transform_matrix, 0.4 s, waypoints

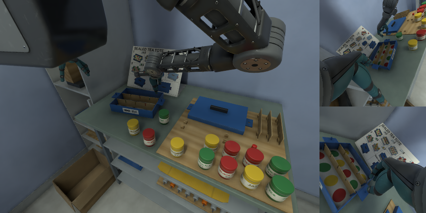R 424 -134 139, 11 -6 -99, 93 35 8, 24, tips 15 27 124, 24 66 126, 7 66 125, -10 41 66. L 303 246 244, 0 0 -100, -71 71 0, 96, tips 15 12 123, 21 -106 124, 4 -106 125, -13 -107 122. Base. Camera -242 -350 532, 77 23 -59, 26 -97 -5
right matrix: -0.342 0.934 0.107 0.424 0.935 0.349 -0.059 -0.134 -0.093 0.080 -0.992 0.139; gripper: 0.024; thumb: 0.015 0.027 0.124; index: 0.024 0.066 0.126; middle: 0.007 0.066 0.125; ring: -0.010 0.041 0.066
left matrix: -0.706 -0.708 0.000 0.303 -0.708 0.706 0.001 0.246 0.000 0.001 -1.000 0.244; gripper: 0.096; thumb: 0.015 0.012 0.123; index: 0.021 -0.106 0.124; middle: 0.004 -0.106 0.125; ring: -0.013 -0.107 0.122
base: 0.000 0.000 0.000

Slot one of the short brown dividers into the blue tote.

right matrix: -0.624 0.769 0.139 0.431 0.754 0.640 -0.150 -0.294 -0.204 0.012 -0.979 0.170; index: 0.024 0.067 0.126
left matrix: -0.706 -0.708 0.000 0.303 -0.708 0.706 0.003 0.246 -0.002 0.002 -1.000 0.244
